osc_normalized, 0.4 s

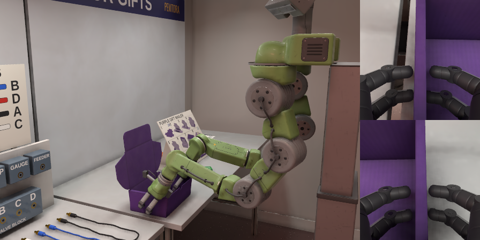R 561 -112 21, 51 3 -86, 4 -100 -1, 22, tips 18 -19 129, 18 19 130, -18 19 130, -18 -18 129. L 553 124 21, 52 0 -85, 2 -100 1, 20, tips 19 19 129, 18 -17 128, -18 -16 127, -18 13 126. Base. Camera -127 1230 635, 43 -88 -20, -90 -44 0

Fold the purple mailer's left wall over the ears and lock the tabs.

[0.000, -0.006, 0.004, 0.000, 0.000, 0.000, 0.59, 0.000, -0.008, 0.004, 0.000, 0.000, 0.000, 0.000, 0.000, 0.000, 0.000, -0.005, 0.006, 0.002, 0.000, 0.000, 0.000, 0.000, 0.000, 0.59, 0.000, 0.000, 0.000, 0.000, -0.007, 0.005, 0.000, -0.010, 0.014, 0.000, 0.043, 0.025, 0.000, 0.000, 0.000]
